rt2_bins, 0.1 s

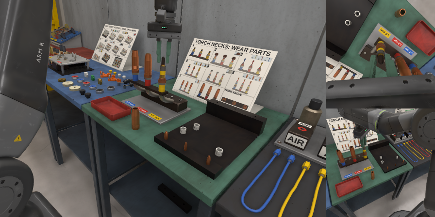R 631 79 230, 0 0 -100, -56 83 0, 19. Base. Camera 56 -346 390, 73 52 -45, 60 -80 5

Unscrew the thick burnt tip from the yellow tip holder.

0 128 128 128 128 128 126 255 128 128 128
